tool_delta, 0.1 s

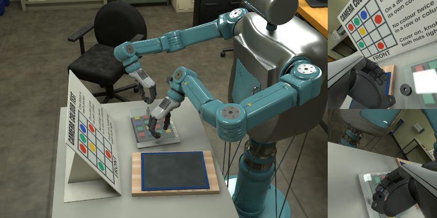R -56 944 1331, 0 100 0, 77 0 -64, 18, tips 15 30 124, 24 63 126, 6 62 126. L 2 926 1105, 0 100 0, 75 0 66, 35, tips 15 -22 125, 24 -72 125, 6 -71 126. Base. Camera 1024, 1 60 80, 100 -2 0

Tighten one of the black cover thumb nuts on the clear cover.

R492513505500500488485t501511497i499494498m500494498 L515504506500500482499t500500500i500500501m500500500 B500500500
